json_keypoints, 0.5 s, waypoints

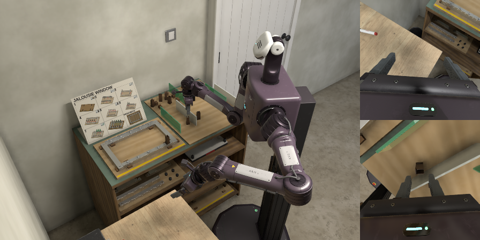R 389 -463 119, 0 1 -100, 9 -100 -1, 38. L 474 273 265, 56 -32 -77, -50 -87 0, 110. Base. Camera 502 1242 1425, -3 -78 -63, -100 5 -2
{"right": {"points": [388.8, -464.0, 239.0, 386.5, -434.1, 119.2, 391.9, -492.2, 118.8]}, "left": {"points": [407.6, 311.9, 357.0, 441.7, 216.9, 265.1, 506.7, 329.5, 264.9]}, "base": [0.0, 0.0, 0.000]}

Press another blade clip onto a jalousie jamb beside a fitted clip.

{"right": {"points": [390.2, -461.0, 202.4, 387.0, -431.8, 82.4, 392.4, -489.9, 82.4]}, "left": {"points": [406.5, 312.7, 357.2, 440.7, 217.7, 265.5, 505.8, 330.2, 265.3]}, "base": [0.1, 0.0, 0.000]}
